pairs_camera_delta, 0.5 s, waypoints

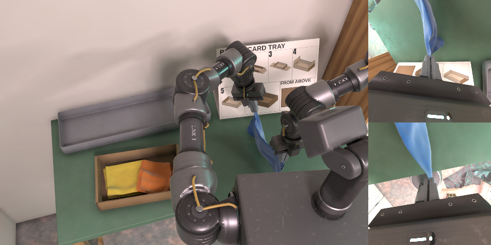R 341 121 1226, 2 61 79, 96 -24 16, 2. L 267 -53 1358, 37 61 70, -88 -2 48, 2. Base. Camera 1203, -2 -61 -79

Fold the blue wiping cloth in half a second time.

R: position x=+3 y=-12 z=-11 rotation rx=+0.1 ry=+0.8 rz=+1.2 grip=-2 | L: position x=+11 y=-11 z=-8 rotation rx=-2.2 ry=-4.3 rz=-3.8 grip=-2
